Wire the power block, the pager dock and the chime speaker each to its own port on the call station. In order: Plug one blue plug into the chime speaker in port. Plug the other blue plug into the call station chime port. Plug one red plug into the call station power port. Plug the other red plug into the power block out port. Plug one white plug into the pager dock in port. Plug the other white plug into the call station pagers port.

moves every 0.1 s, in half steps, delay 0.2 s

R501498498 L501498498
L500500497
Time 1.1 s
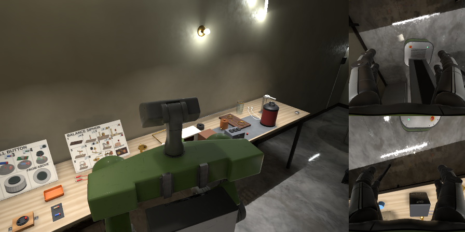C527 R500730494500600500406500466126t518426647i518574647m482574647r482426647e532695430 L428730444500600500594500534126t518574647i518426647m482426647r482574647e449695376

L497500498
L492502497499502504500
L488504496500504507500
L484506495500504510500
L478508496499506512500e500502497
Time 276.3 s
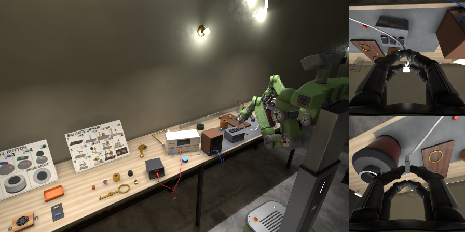C527 R716704719494597525403500475004t518492646i518511646m482505645r482495645e738681638 L632709637473585546413500450000t519503647i518495647m482486646r482513646e664702548

hold
hold
hold
hold
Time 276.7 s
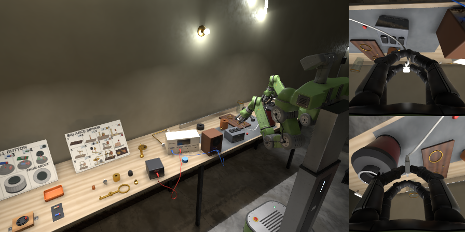C527 R716705719494597525403500475004t518492646i518511646m482505645r482495645e738681638 L632709637473585546413500450000t519503647i518495647m482486646r482513646e664702548

hold
hold
hold
hold
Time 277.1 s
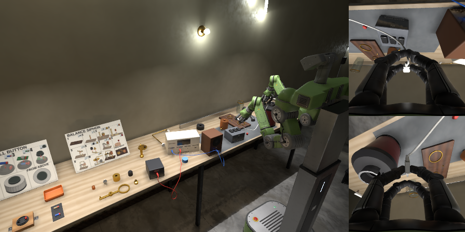C527 R716705719494597525403500475004t518492646i518511646m482505645r482495645e738681638 L632709637473585546413500450000t519503647i518495647m482486646r482513646e664702548

hold
hold
hold
hold
R496504482500496500500 L506506492
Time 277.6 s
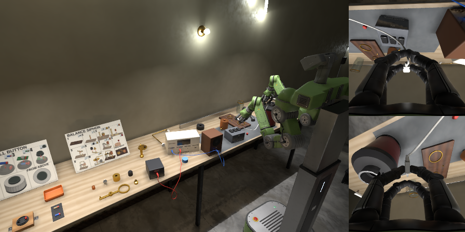C527 R716705719494597525403500475004t518492646i518511646m482505645r482495645e738681638 L632709637473585546413500450000t519503647i518495647m482486646r482513646e664702548

R490510460500488500500 L514514488498502499500
R482518428500480500500 L523526480497504498500
R474524405500472500500 L530538470495506496500
R468532390500468500500 L534544465495506496500
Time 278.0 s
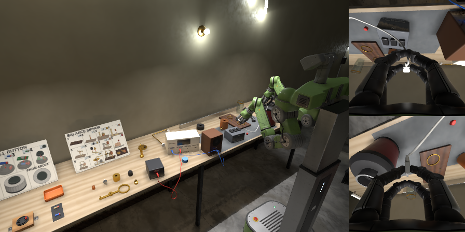C527 R714707712492597524405500467004t518492646i518511646m482505645r482495645e739684632 L635712635475586545413500451000t519503647i518495647m482486646r482513646e665703545

R463534387497466500500 L535548467494506498500
R450536390494466498500 L537550468494506498500
R439538399491468496500e498526446 L536550472495506496500e504504475
R426538409489470492500e489516464 L532546477495506496500e502504481
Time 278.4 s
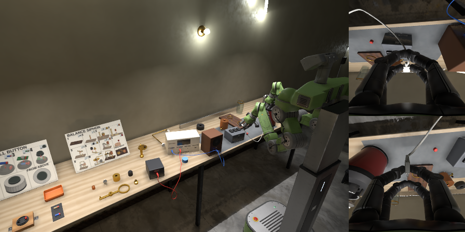C527 R707713691487597522414500448004t518492646i518511646m482505645r482495645e741691618 L641721629478587543411499455000t519503647i518495647m482486646r482513646e666705538

R416536416487470490500 L529542482495504496500
R412534418487470490500 L523538490495504496500
R411538415486470489500 L517536498494504498500
R410536420487472488500 L513534502494504498500
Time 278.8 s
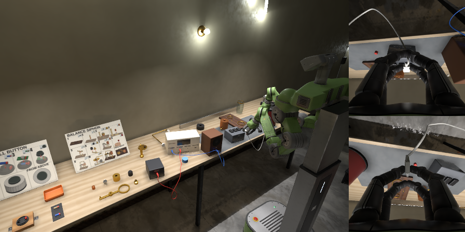C527 R689722670490599512430501429004t518492646i518511646m482505645r482495645e737694608 L649732625482590540409500458000t519503647i518495647m482486646r482513646e667708530

R407530430488472489500 L513534502495502496500
R404524455488476486500e433476522 L512534504495502496500
R403518482486482485500e417460537 L511534506494502498500
R406512509488486483500e407446550 L506534509494502498500e499510514
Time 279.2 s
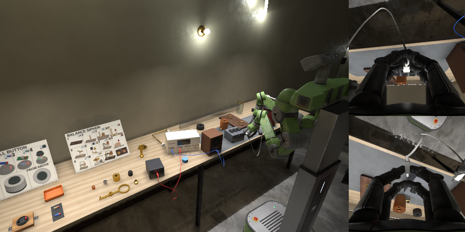C527 R670729656499600501445501416004t518492646i518511646m482505645r482495645e727691609 L651739625484592537408500460000t519503647i518495647m482486646r482513646e667709531

R409510524489488484500e402442554 L503532512
R417508530491490486500 L498528516498500499500
R424506528492492487500 L495526516497498500500
R432508524494494488500 L494526515497498500500
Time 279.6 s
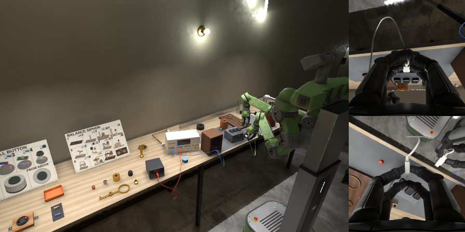C527 R653732659512599494452500412004t518492646i518511646m482505645r482495645e711682618 L652746628485593534408499461000t519503647i518495647m482486646r482513646e667710533

R447512520496496492500 L494528518497498500500
R465514513498496496500 L494532518
R485512506 L496536515
L498532509500500500500
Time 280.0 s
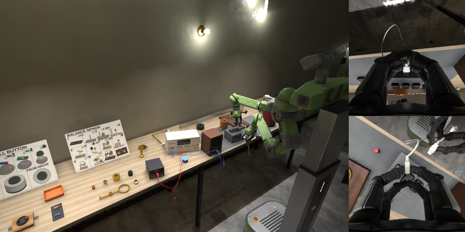C527 R639735664523597489457500410004t518492646i518511646m482505645r482495645e690671628 L650753632484594531409498459000t519503647i518495647m482486646r482513646e666712538

R504500501 L502526501
L504514501
L503506500
hold
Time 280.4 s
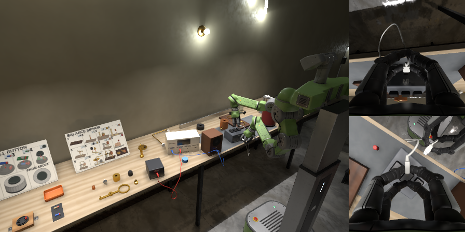C527 R638736664522597490457500410004t518492646i518511646m482505645r482495645e690672629 L649759633484594531409498459000t519503647i518495647m482486646r482513646e666713539

L501500498
hold
hold
R504498498
R507500498 L506498499
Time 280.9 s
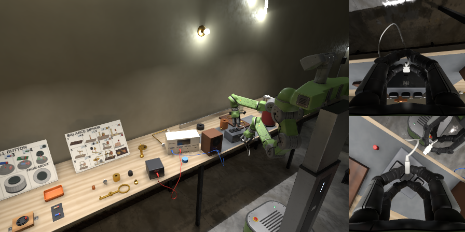C527 R638736664522597490457500410004t518492646i518511646m482505645r482495645e690672629 L649759634484594531409498459000t519503647i518495647m482486646r482513646e666714539

R508500499
hold
hold
hold
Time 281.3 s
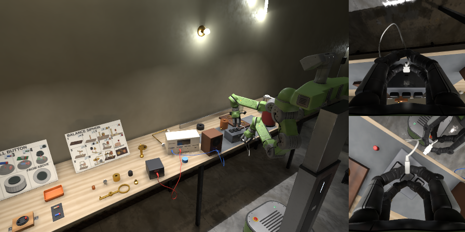C527 R639736664522597490457500410004t518492646i518511646m482505645r482495645e691672628 L650759634484594531409498459000t519503647i518495647m482486646r482513646e666714539

hold
hold
L503498500
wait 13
R501510498 L499500504
R501522498498500499500 L497502510
R503528500 L494504515499500502500
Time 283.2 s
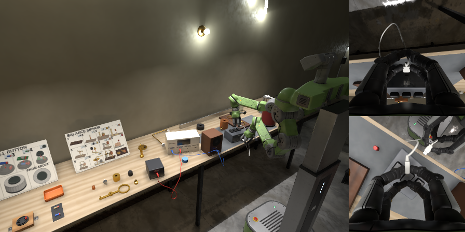C527 R639737664522597490457500410004t518492646i518511646m482505645r482495645e690673629 L650759634484594531409498459000t519503647i518495647m482486646r482513646e666714539

R503530500 L492504517
R502528497 L496502512
R504524495 L501498506500500500500
R506524495
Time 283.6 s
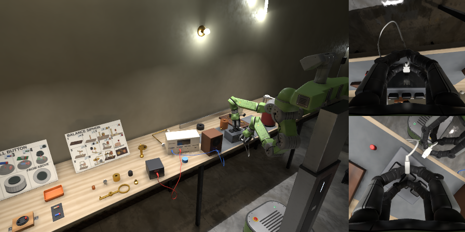C527 R639742664522597489457500410004t518492646i518511646m482505645r482495645e690675629 L648760637484594530409497459000t519503647i518495647m482486646r482513646e666714542

R506528495
hold
R505528496
hold
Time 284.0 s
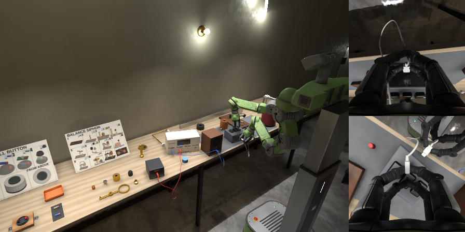C527 R639743664520597490457500410004t518492646i518511646m482504644r482495644e690676629 L649760637484594530409497459000t519503647i518495647m482486646r482513646e666714543

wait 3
L495502504
L492502504
L492502504
L495502504
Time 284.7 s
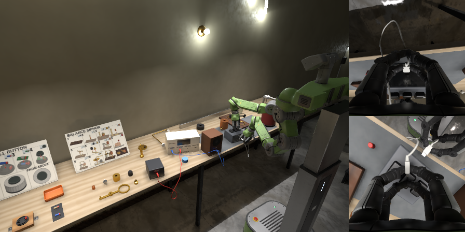C527 R639743664520598490457500410004t518492646i518511646m482504643r482495644e690677629 L648760637484594530409497459000t519503647i518495647m482486646r482513646e666714543

L498502503
hold
hold
hold
hold
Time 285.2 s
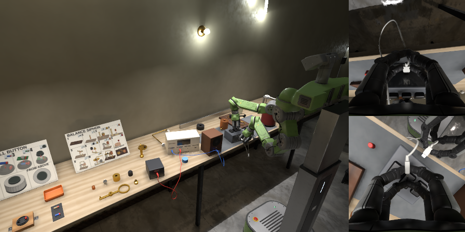C527 R639743664520598490457500410004t518492646i518511646m482504643r482495644e690677629 L648760637484594530409497459000t519503647i518495647m482486646r482513646e666714544

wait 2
R505528496 L496502505
L496500509
R505530496 L494500511
L493502512
R507530498 L493504512
L493504512
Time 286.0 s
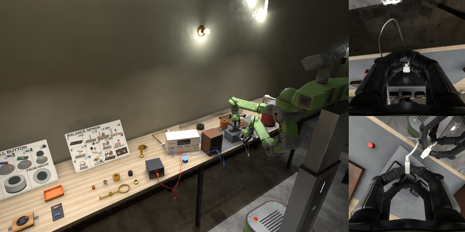C527 R638743664520598490457500410004t518492646i518511646m482504643r482495643e690677629 L648760639484594530409497459000t519503647i518495647m482486646r482513646e666714545

L493504512
R505530496 L493506512
L493504510
L493504510
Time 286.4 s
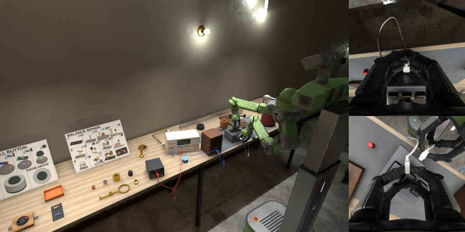C527 R638743664520598490457500410004t518492646i518511646m482505643r482495643e690677629 L647760641484594530409497459000t519503647i518495647m482486646r482513646e665714547

hold
hold
hold
L494500511
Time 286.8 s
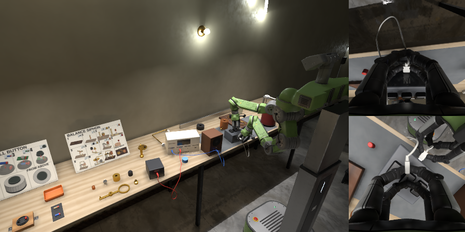C527 R638743664520598490457500410004t518492646i518511646m482504643r482495643e690677629 L646761641484594530409497459000t519503647i518495647m482486646r482513646e665714548

L494498515
L492498517
L491498518
hold
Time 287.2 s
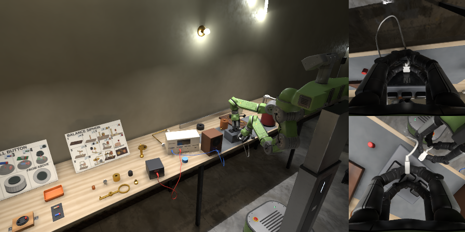C527 R638743665520598491457500410004t518492646i518511646m482504643r482495643e690677629 L646761642484594530409497459000t519503647i518495647m482486645r482513646e665714549

L494502511
R509530494 L496502505
L499500502
L500500500
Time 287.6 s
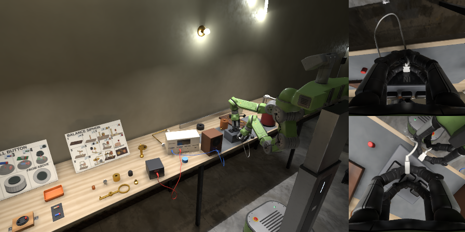C527 R638743665519598491457500410004t518492646i518511646m482504643r482495643e690677629 L645761643484594530409497459000t519503647i518495647m482486646r482513646e665714550

L500502497
hold
hold
L501502498
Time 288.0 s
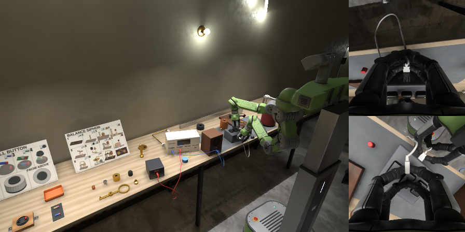C527 R638743665519598490457500410004t518492646i518511646m482504643r482495643e690677629 L645761643484594530409497459000t519503647i518495647m482486646r482513646e665714549

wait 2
Lt499477486i500532479m500530484r500469483
Lt499489492i500518488m500520491r500480490
Lt499508498i500496497m500502498r500498498
Lt499519500i500482500m500492501r500509501
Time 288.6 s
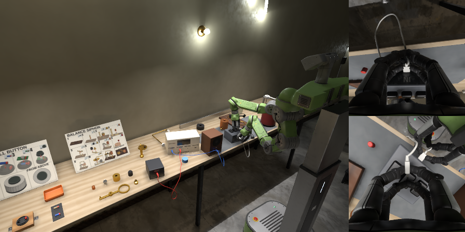C527 R638743665519598490457500410004t518492646i518511646m482504643r482495643e690677629 L645761643484594530409497459000t519504647i518495646m482486646r482514646e665714549

Lt500518501i500480502m500491501r500510501
Lt500513501i500485502m500491501r500509501
Lt500504500m500496500r500504500
Li500499500m500499500r500501500
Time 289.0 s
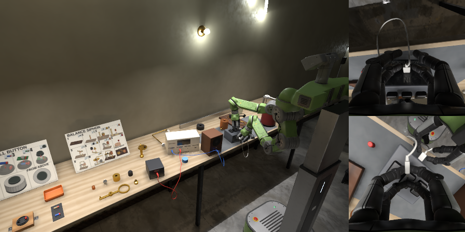C527 R638743665519598491457500410004t518492646i518511646m482504643r482495643e690677629 L646761643484594530409497459025t518521647i518480646m482479646r482522647e665714549

R509528494 L499500502t500499500m500501500r500499500
R509520494 L500494497
R509506494496502495500 L503486492
R512486497497506498500 L509474484
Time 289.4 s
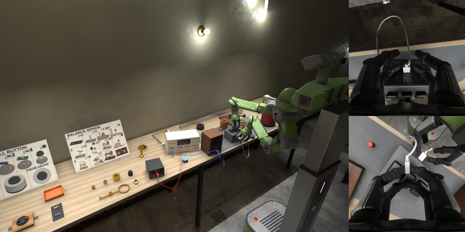C527 R638743665520598490457500410004t518492646i518511646m482504643r482495643e690677629 L646760642484594530409497459030t518523647i518477646m482477646r482523647e665714548

R517468500495518504500 L513460480500500497500
R525450507495538514500 L513448482506502489500
R534448511496558522500 L508448499510504477500
R542454514497572528500 L493456530517506455500
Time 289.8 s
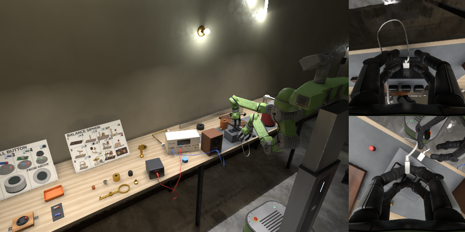C527 R640738666514598485444495417004t518492646i518511646m482505644r482495644e695678629 L647752640487594532408501460030t518523647i518477646m482477646r482523647e665712545

R542458517500576530500 L477462558523508437500
R537464518502574527500 L465462566527508428500
R529470515503564522500 L462456557529510422500
R520480507504544515500 L463444525530510420500
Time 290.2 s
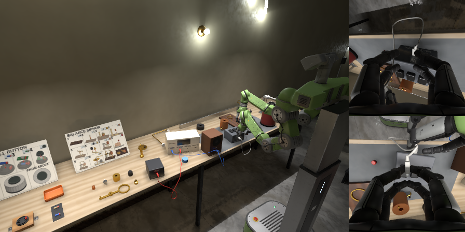C527 R647729668488598485415482450004t518492646i518511646m482505644r482495644e707687628 L646745648520588543413537466029t518523647i518477646m482477646r482523647e662710550

R512488501504524508500 L468434493528508421500
R507494498500510503500 L477432475525508424500
L488440473521508433500
R504500498500500500500 L507462490513506452500m500499500
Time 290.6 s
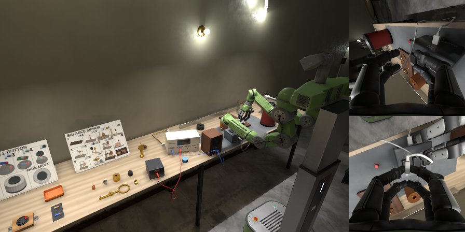C527 R650725670475596493407474476004t518492646i518511646m482505644r482495644e716696625 L639730651569547555453587485029t518523647i518477646m482478646r482523647e648706560

R503500500 L524484508507504470500
L529498515
L524504511
L515504504
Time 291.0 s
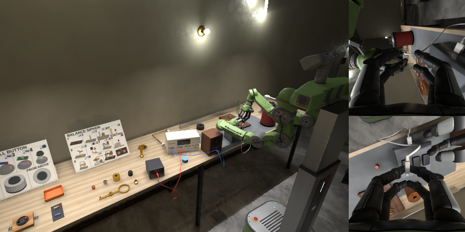C527 R650725670475596493407474476004t518492646i518511646m482505644r482495644e716696625 L641724651579525555475596493029t518523647i518477646m482477646r482523647e646705561

hold
hold
hold
hold
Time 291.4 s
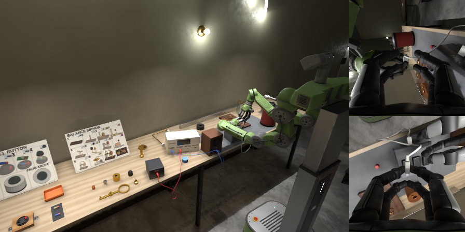C527 R650725670475597493407474476004t518492646i518511646m482505644r482495644e716696625 L644725652580525555475596493029t518523647i518477646m482477646r482523647e647706561

hold
R503500500 L504498498
L507498498
R501500498 L505498496
hold
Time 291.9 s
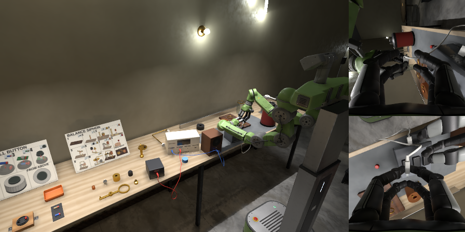C527 R650725671475597493407474476004t518492646i518511646m482505644r482495644e716696625 L644725652580525555475596493029t518523647i518477646m482477646r482523647e647706561

hold
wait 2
L517502508t500501500i500499500m500499500r500501500
L530506517t500504500i500496500m500497500r500503500
L537510521501498498500
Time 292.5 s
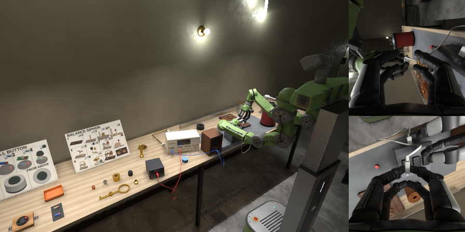C527 R650725671475597493407474476004t518492646i518511646m482505644r482495644e716696625 L644725652580525555475596493029t518523647i518477646m482477646r482523647e647706561

L536508522
L531506519
L523502512r500501500
L512502504
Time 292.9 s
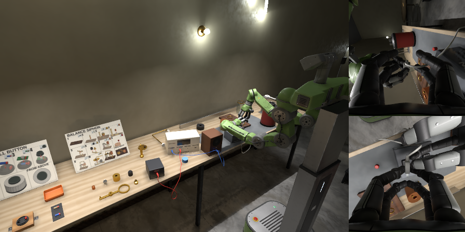C527 R650725671475597493407474476004t518492646i518511646m482505644r482495644e716696625 L651726656579524556476597493037t518526647i518474646m482474647r482526647e649707561

hold
hold
hold
hold
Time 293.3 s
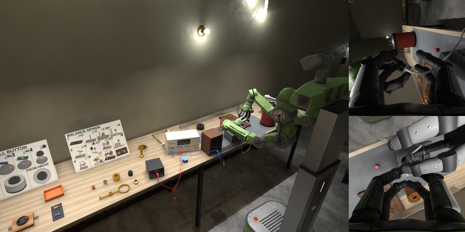C527 R650725671475597493407474476004t518492646i518511646m482505644r482495644e716696625 L653727658579524556476597493037t518527647i518473646m482474647r482526647e650708561

Lt500497500i500503500m500503500r500497500
Lt500495500i500505500m500505500r500495500
Lt500495500m500505500r500495500
Lt500495500i500505500m500505500r500495500
Lt500495500i500505500m500505500r500495500
Lt500495500i500505500m500505500r500495500
